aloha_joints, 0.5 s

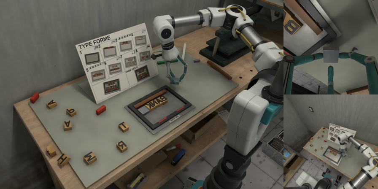R joints 107 29 -102 92 -75 104 -48, 465 -115 89, -23 -26 -94, 35 -92 17, 38, tips 0 -27 199, 24 15 200, -18 10 198. Torso joints 313. Base. Camera -117 706 854, 53 -52 -67, -66 -75 5
[1.860, 0.509, -1.785, 1.603, -1.311, 1.808, -0.843, 0.22, 0.000, -0.027, 0.199, 0.024, 0.015, 0.200, -0.018, 0.010, 0.198, 0.313, 0.000, 0.000, 0.000]

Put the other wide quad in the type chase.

[1.882, 0.446, -1.829, 1.642, -1.323, 1.760, -0.957, 0.12, 0.000, -0.022, 0.198, 0.018, 0.007, 0.198, -0.017, 0.009, 0.197, 0.321, 0.000, 0.000, 0.000]
